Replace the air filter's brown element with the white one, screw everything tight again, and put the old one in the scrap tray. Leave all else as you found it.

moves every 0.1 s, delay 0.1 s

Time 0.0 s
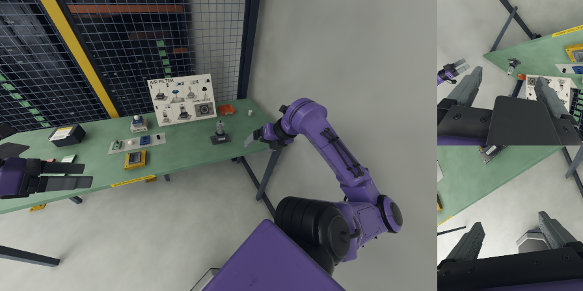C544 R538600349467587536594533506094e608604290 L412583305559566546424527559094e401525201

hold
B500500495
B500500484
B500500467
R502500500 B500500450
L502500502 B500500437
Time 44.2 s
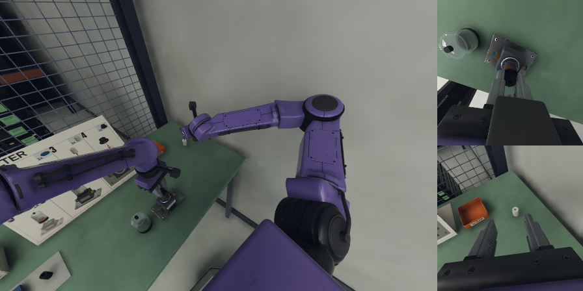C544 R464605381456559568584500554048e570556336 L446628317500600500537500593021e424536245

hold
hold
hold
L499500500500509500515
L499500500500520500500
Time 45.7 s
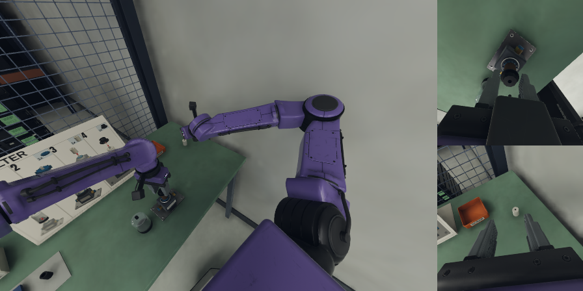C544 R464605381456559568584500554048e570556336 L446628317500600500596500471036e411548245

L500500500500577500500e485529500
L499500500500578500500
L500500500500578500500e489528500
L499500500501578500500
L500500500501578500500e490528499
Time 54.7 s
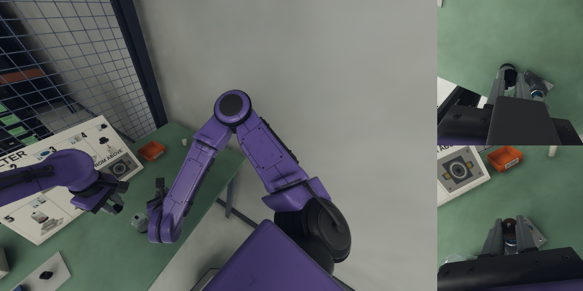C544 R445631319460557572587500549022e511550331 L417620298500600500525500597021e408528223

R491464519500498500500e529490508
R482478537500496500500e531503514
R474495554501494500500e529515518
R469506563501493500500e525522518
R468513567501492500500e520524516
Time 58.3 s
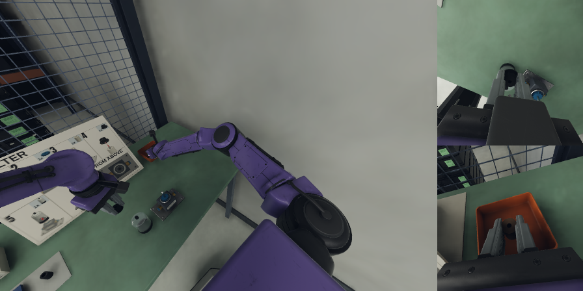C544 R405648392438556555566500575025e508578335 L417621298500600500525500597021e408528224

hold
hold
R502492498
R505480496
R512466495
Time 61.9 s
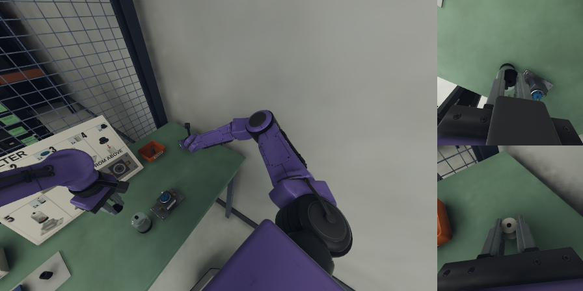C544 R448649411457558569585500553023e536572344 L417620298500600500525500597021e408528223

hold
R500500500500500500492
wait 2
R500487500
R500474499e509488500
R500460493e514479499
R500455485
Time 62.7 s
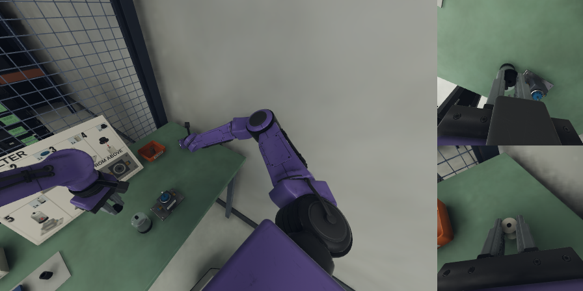C544 R448648411457557570585499553023e537571344 L417620298500600500525500597021e408528223

R500461466
R499470450
R498479436
R497484430e514489498
R497486427
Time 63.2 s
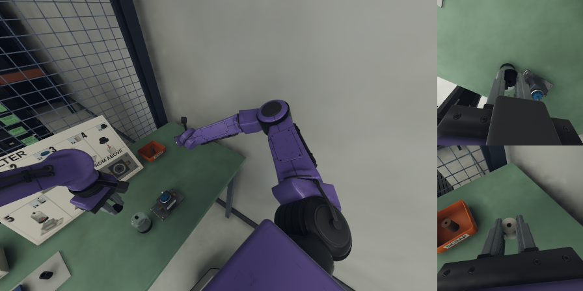C544 R448633402457557570585500553023e544563343 L417620298500600500525500597021e408528223

R497486427
R497486427
R497486426
R497485426e487489497
R497486426500501500500e482489497
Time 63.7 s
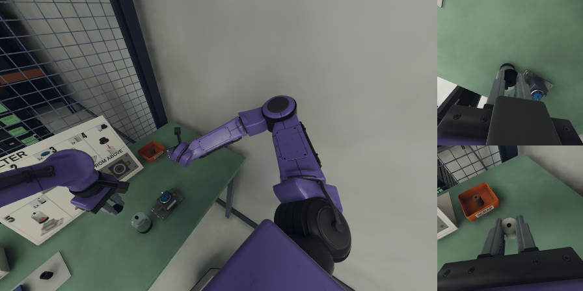C544 R447628372457557570585500553023e545559342 L417620298500600500525500597021e408528223

R497485427
R497485427
R498486427500501500500
R498486427e458481487
R499488428500502500500e454481484
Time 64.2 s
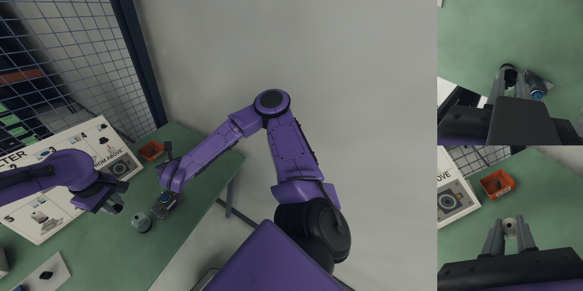C544 R446622344457557570585500552023e536553340 L417620298500600500525500597021e408528223

R499491433e452482481
R499500447e458488483
R499509463500501500500e466496487
R500511480
hold
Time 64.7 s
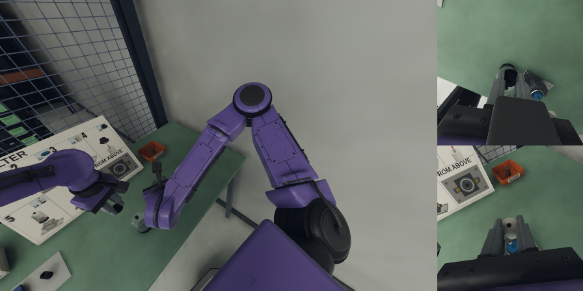C544 R445619322458557571586500551023e521547335 L417620298500600500525500597021e408528224

hold
hold
R500501499
hold
hold
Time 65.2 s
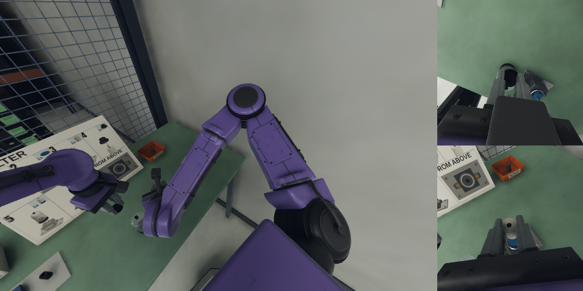C544 R445621319459557571586500550023e518548333 L417620298500600500525500597021e408528223

R500504500
R500508500
R500513500
R499518499
R499523499
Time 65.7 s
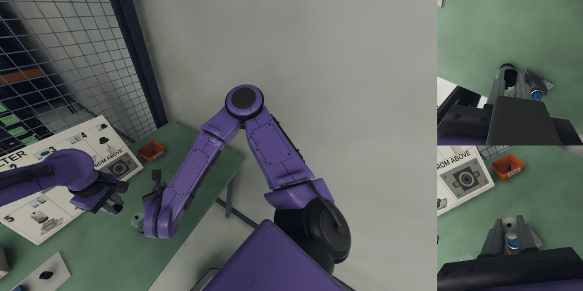C544 R445623319459557571586500550023e517549333 L417620298500600500525500597021e408528223

R500527499e488517502
R500526500
R501521500
R500514500
hold
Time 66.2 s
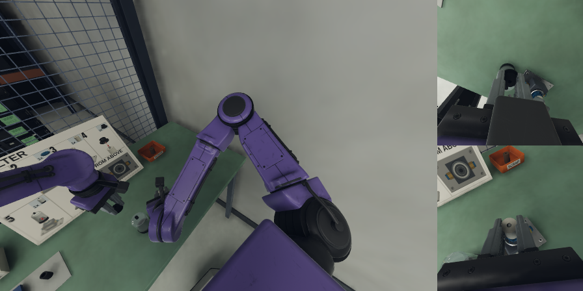C544 R445632319459557571586500550023e512554334 L417620298500600500525500597021e408528223

hold
hold
hold
R501501500499500499521
hold
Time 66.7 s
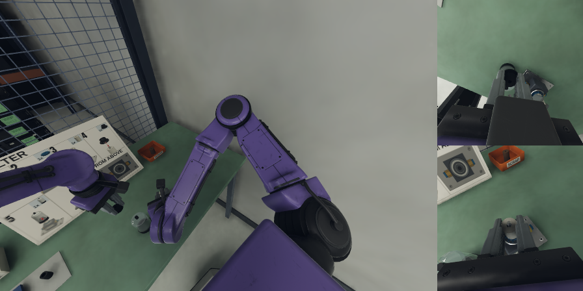C544 R445634319459557571586500550023e512555334 L417620298500600500525500597021e408528224

hold
R500500500500500500500
R501498498
R505491491
R511482486
R516473495e518482502
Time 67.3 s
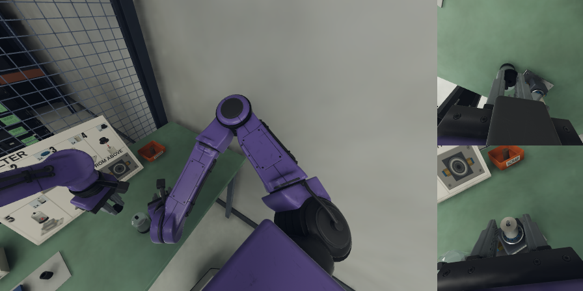C544 R445634318459558571586500550044e512555333 L417620298500600500525500597021e408528223

R519467512500499500500e540483510
R519468536e561490518
R517470555500499500500e576497520
R515474566499499500500e582504517
R514476571500498500500e581509512 L502500501
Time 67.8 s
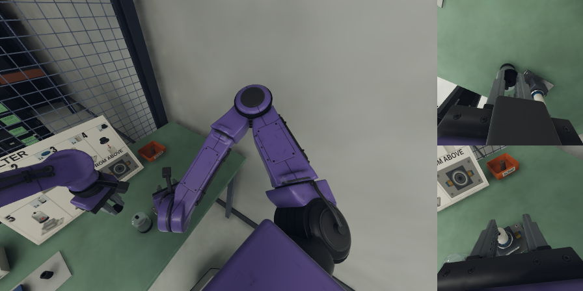C544 R452623324458558570586500551044e526549337 L417620298500600500525500597021e408528224

R513476572500498500500e577511506 L509499506500499500500
R513476572500498500500e570513501 L520499512500497500500
R514476573500498500500e562513496 L534499522500494500500
R514476573500498500500e553514494 L546499529500493500500
R514476573500498500500e544513493 L553499535500491500500
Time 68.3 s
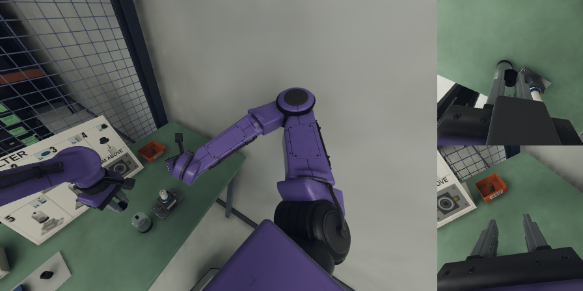C544 R456614351457559569585500553044e555553340 L421620301500600500523500597021e411528227

R514477571500498500500e535511493 L557499536500491500500
R512479561500498500500e525508494 L554501534500492500500
R509483549e517507496 L548504530501493500500
R506489531 L535510522501495499500
R503494517 L521515513
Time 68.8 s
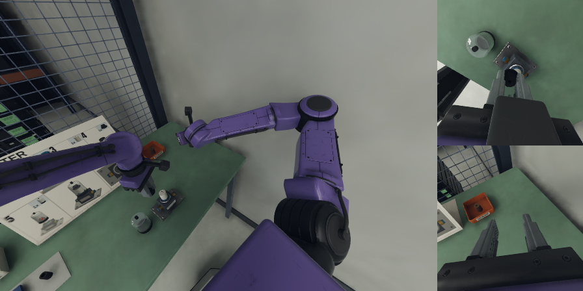C544 R461606376455559567583500555044e568557337 L441620314499600499512501599021e424530240

L510514506
hold
L501504500
hold
hold
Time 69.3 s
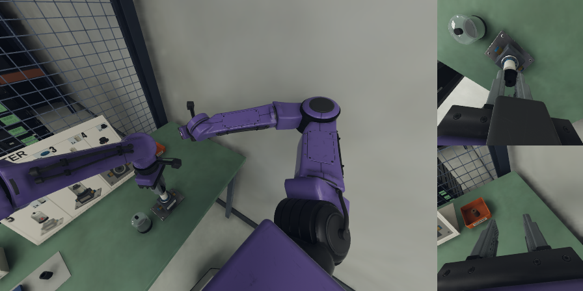C544 R462604381455559567583500556044e569558337 L446624317500600500509500600021e427533244

hold
L499502500
L499504500
L499507500
L500508500
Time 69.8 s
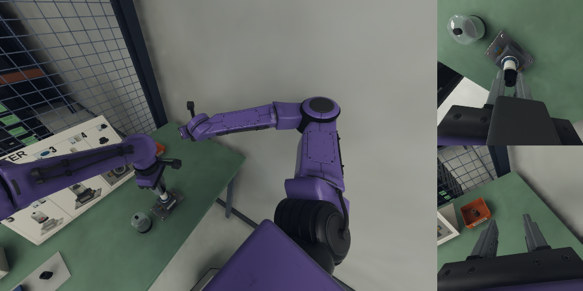C544 R462604381455559567583500555044e569558337 L446625317500600500509500600021e427533244

L500509500
L500508499500503501500
L500508499500522501500
L500505500500544500500e482513501
L500502500500563500500e474518501
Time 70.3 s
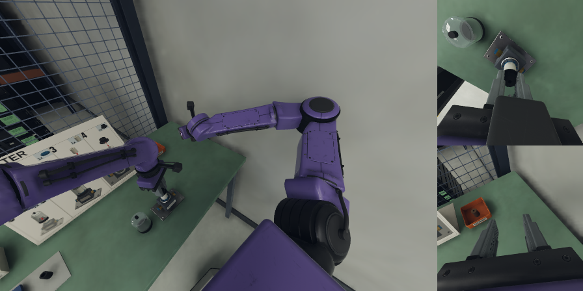C544 R462604381455559567583500555044e569558337 L446627317500600500518500598021e427534245

L500502500500573500500
L500502500500577500500
L500502500500578500500e473525501
L500502500500578500500
L500502500499578500500e475529501
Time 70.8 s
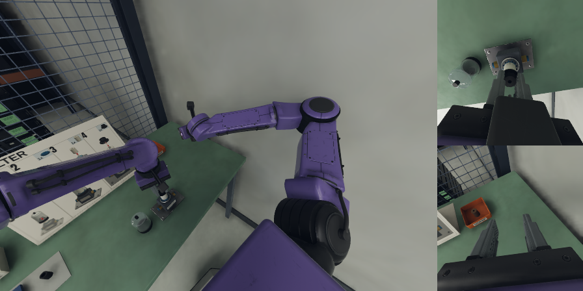C544 R462604381455559567583500555044e569558337 L446628317499600500585500552021e418541245

L500502500499579500500
L500502500499579500500
L500502500499579500500e483529501
L500502500500579500500
L500502500500578500500e485531501
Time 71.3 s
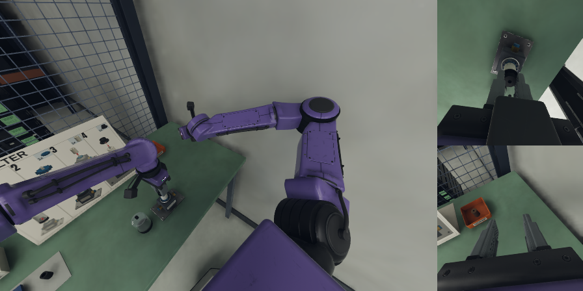C544 R462605381455559567583500555044e569558337 L446628317499600500589501455021e410551245

L500502500500578500500
L500502500500578500500e488531500
L500502500500579500500
L500502500500579500500e492530501
L500502500500579500500
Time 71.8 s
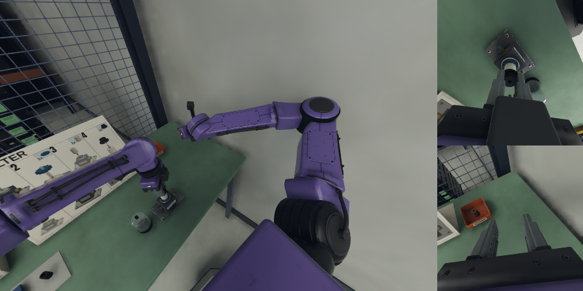C544 R462604381455559567583500555044e569558337 L446628317499600500499500400021e405561245

L500502500500579500500e494529500
R500500500 L500502500500579500500
L500502500500578500500e497531501
L500502500500578500500
L500502500500578500500e500530501
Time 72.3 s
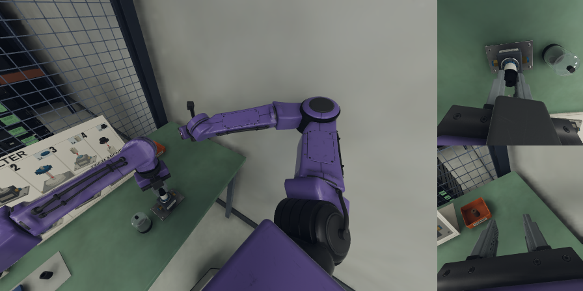C544 R462604381455559567583500555044e569558337 L446628317500600500414500448021e403571245

L500502500500579500500
L500502500500579500500e503528502
L500502500500579500500
L500502500500579500500e505527502
L500502500500575500500
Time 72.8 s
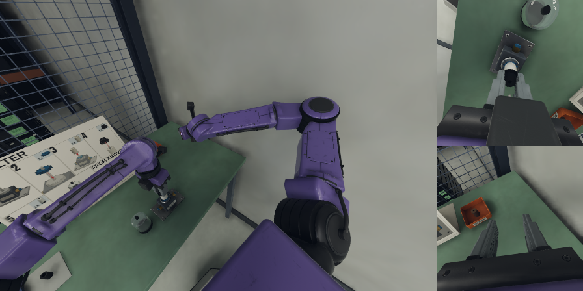C544 R462605380455559567583500555044e569558337 L446628317500600500411500546021e403581245

L500502500500556500500
L500502500500534500500
hold
hold
hold
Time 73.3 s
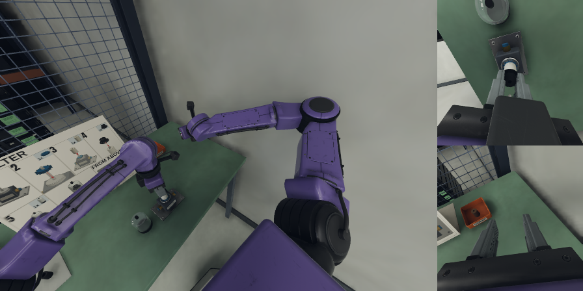C544 R462604381455559567583500555044e569558337 L446628317500600500451500587021e404587246

hold
L500500500500500500500
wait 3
L500501500500491500515
L500502500500480500500
L500502500500462500500e497489499
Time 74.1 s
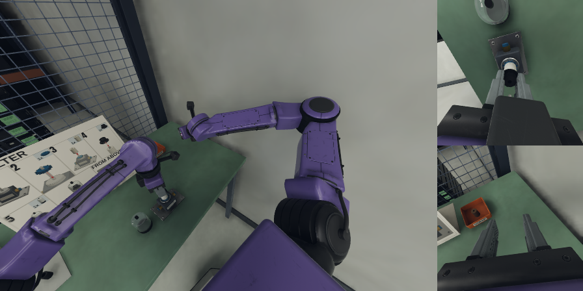C544 R462604381455559567583500555044e569558337 L446628317500600500449500586035e404587246

L500501500500446500500
L500500500500434500500e498480501
L500499500500428500500
L500499500500426500500e498477500
L500499500500425500500
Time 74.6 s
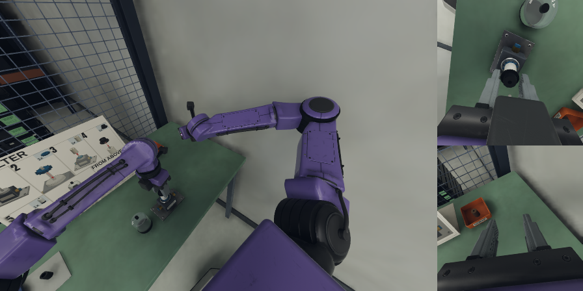C544 R462605381455559567583500555044e569558337 L446629317500600500405500530036e403581245

L500500500500425500500e500478500
L500500500500425500500
L500500500500426500500
L500499500500426500500e502475498
L500499499500425500500
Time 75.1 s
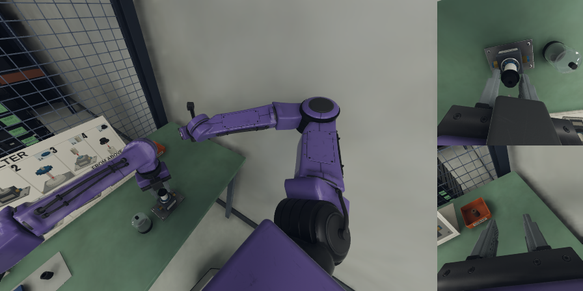C544 R462605381455559567583500555044e569558337 L446629317500600500422500438036e403572245

L500499500500425500500e504477498
R500499500 L499499500500425500500
L500499500500425500500e507476499
L499499500500425500500
L500499500500425500500e509475499
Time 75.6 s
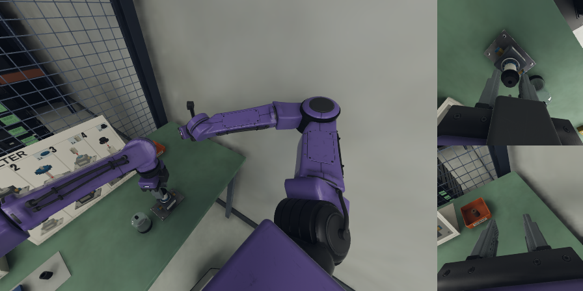C544 R462604381455559567583500555044e569557337 L446628317500600500508500400036e405561245

L500500500500425500500
L500500500500425500500e512476500
L499500500500425500500
L499499499500426500500
L500499499500426500500e517475499
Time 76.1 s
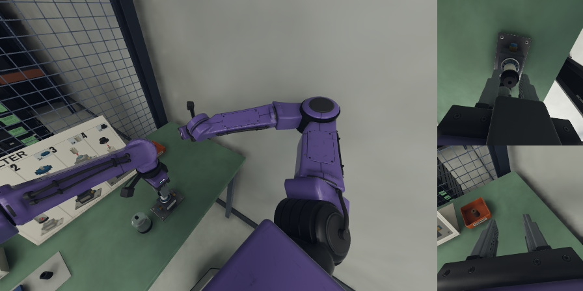C544 R462605381455559567583500555044e569558337 L446628317500600500587500451036e409552245

L500499499500425500500
L500499500500425500500e520477500
L499499500500428500500
L499499500500443500500
L500500500500460500476
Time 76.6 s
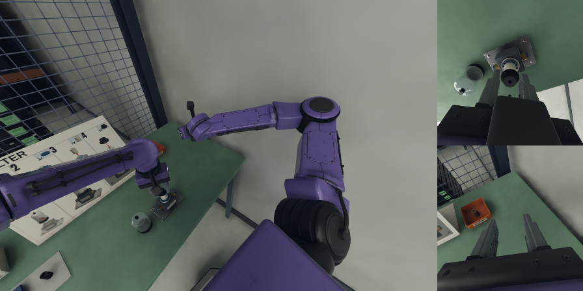C544 R462604381455559567583500555044e569558337 L446628317500600500590500544036e417542245

L500500500500477500500
L500500500500491500500
L500500500500517500500e491507499
L500500500500543500500
L500500500500564500500
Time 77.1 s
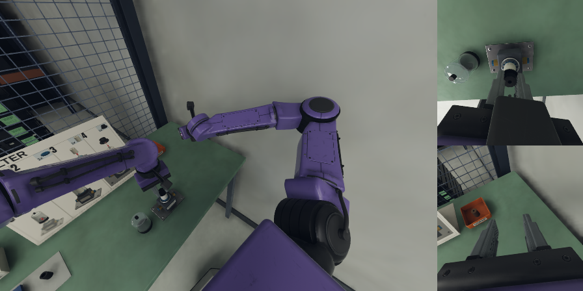C544 R462605381455559567583500555044e569558337 L446628317500600500577500564021e420539245

L500500500500574500500e476525499
L500500500500577500500
L500500500500578499500
L500500500500579499500e480529500
L500500500500579499500
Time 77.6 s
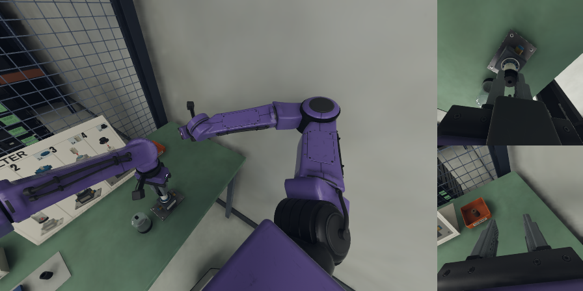C544 R462604380455559567583500555044e569558337 L446628317499600500595501469021e412548245

L500500500500579499500e483530500
L500500500500579499500
L500500500500579499500e487530500
L500500500500579499500
L500500500500579500500e490530499
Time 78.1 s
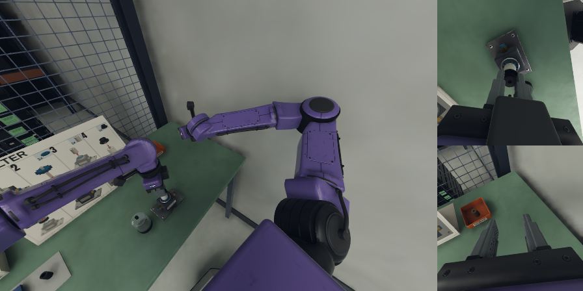C544 R462605381455559567583500555044e569558337 L446628317500600500522500403021e406558245

L500500500500579500500
L500500500500579500500e493529499
L500500500500579500500
L500500500500579500500e497528501
L500500500500579500500
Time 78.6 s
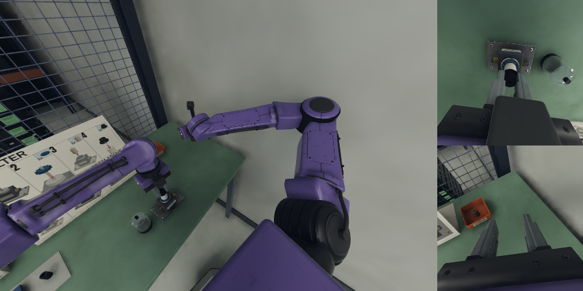C544 R462604381455559567583500555044e569558337 L446628317499600500428500431021e403569245

L500500500500579500500e499528501
L500500500500579500500
L500500500500579500500e501528500
L500500500500579500500
L500500500500579500500e504526501
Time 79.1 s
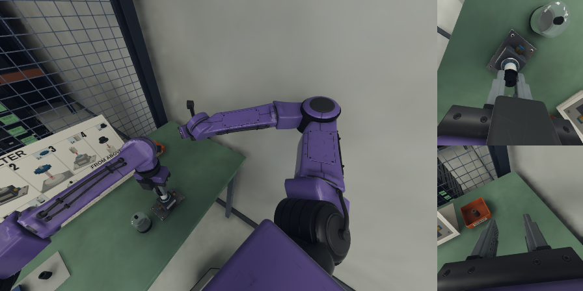C544 R462604381455559567583500555044e569558337 L446627317500600500404500526021e403578245

L500500500500575500500
L500500500500556500500e505519502
hold
L500500500500515500500
hold
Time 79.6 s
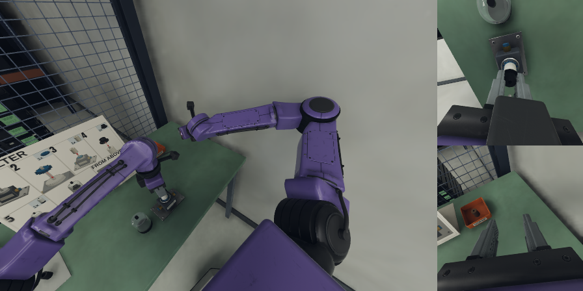C544 R462604381455559567583500555044e569558337 L446628317500600500450500587021e404586245

hold
hold
L500500500500491500515
L500500500500480500500
L500500500500461500500e497488499
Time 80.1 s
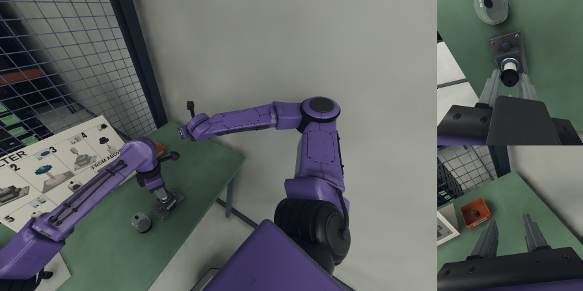C544 R462604381455559567583500555044e569558337 L446628317500600500451500587036e404587246

L500500500500445500500
L500500499500434500500e497480500
L500499500500428500500
L500499500500426500500e498478500
L500499500500426500500
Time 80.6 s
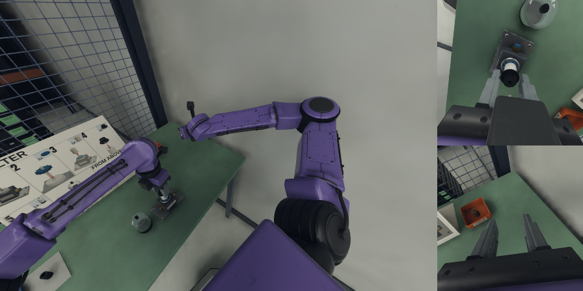C544 R462605381455559567583500555044e569558337 L446628317500600500405500530036e403581245

L500500500500425500500e499476498
L500500499500425500500
L500500499500425500500e501477499
L500499500500425500500
L500500500500426500500e503477499
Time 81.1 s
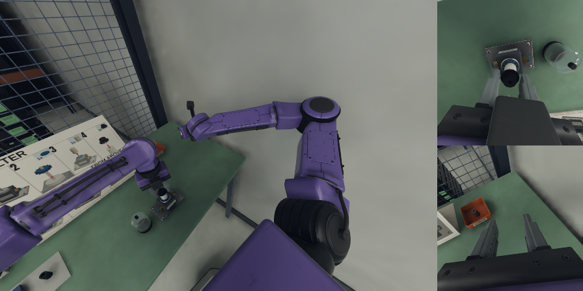C544 R462604381455559567583500555044e569558337 L446628317500600500422500438036e403571245

L500500500500426500500
L499500500500425500500e505476499
L499499500500425500500
L499499500500425500500e508475499
L500499500500425500500
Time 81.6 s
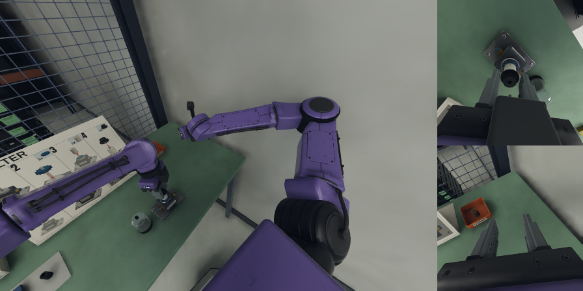C544 R462605381455559567583500555044e569558337 L446628317500600500508500400036e405562245

L500500500500425500500e511476500
L500500500500425500500
L499500500500425500500e513476499
L499499500500425500500
L500499499500426500500e517476500
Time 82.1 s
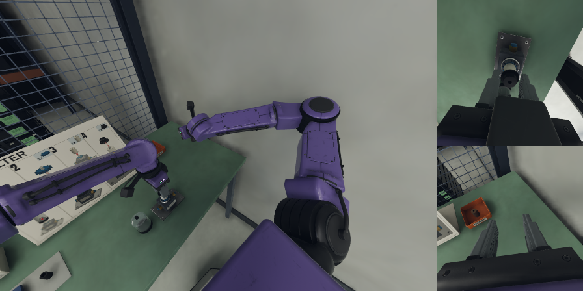C544 R462604381455559567583500555044e569558337 L446628317500600500587500451036e409552245

L500499500500426500500
L500499500500426500500e519477500
L500499500500428500500
L500500500500442500500
L499500500500460500476
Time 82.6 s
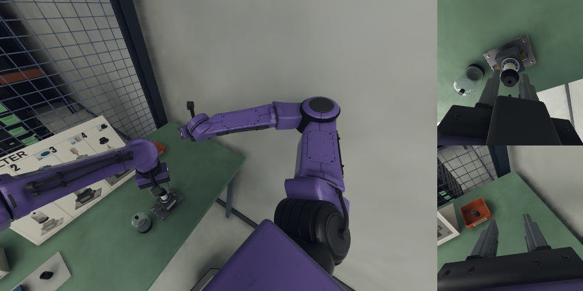C544 R462605381455559567583500555044e569558337 L446628317500600500590500543036e416543245

L499500500500477500500
L499499500500492500500
L500499500500517500500e492507499
L500500500500543500500
L500500500500563500500
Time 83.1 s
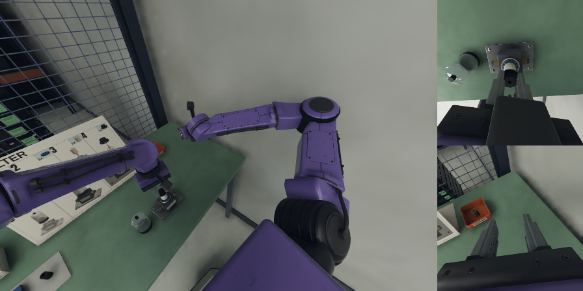C544 R462605380455559567583500555044e569558337 L446628317500600500580500559021e420540245

L500500500500573500500e477524499
L500500500500577500500
L500500500500578499500e477528499
L500500500500579499500
L500500500500579499500e482529500
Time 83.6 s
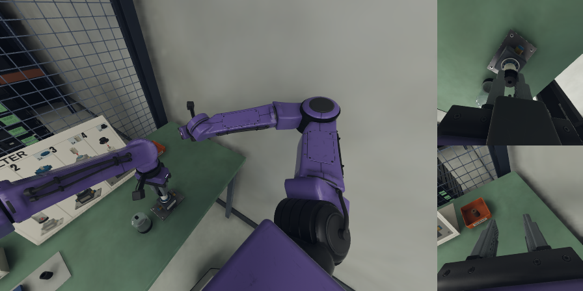C544 R462604380455559567583500555044e569558337 L446628317499600500595500469021e412548245

L500500500500579499500
L500500500500579499500e486530500
L500500500500579499500
L500500500500579499500e489530500
L500500500500579500500
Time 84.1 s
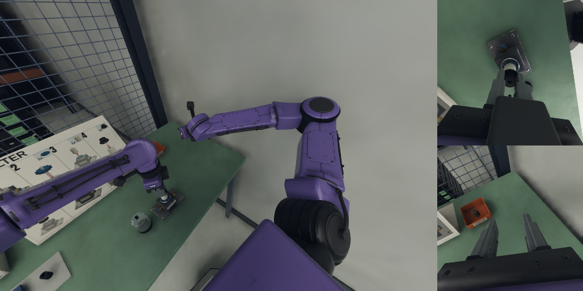C544 R462604380455559567583500555044e569558337 L446628317500600500522500403021e406558245

L500500500500579500500e492530500
L500500500500579500500
L500499500500579500500e495529500
L500499500500579500500
L500499500500579500500e499528502
